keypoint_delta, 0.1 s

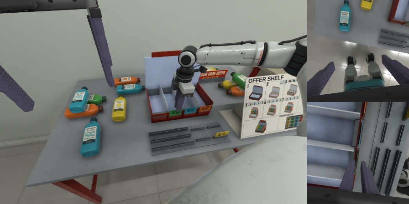R 124 433 425, 0 100 0, 18 0 -98, 16. L -151 136 179, 0 100 0, 87 0 50, 128. Base. Head -30 43. Camera 548, 0 68 73, 100 0 0

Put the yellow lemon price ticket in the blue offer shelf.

R526492479500501500500501500 L500500500 B500500500 E500500
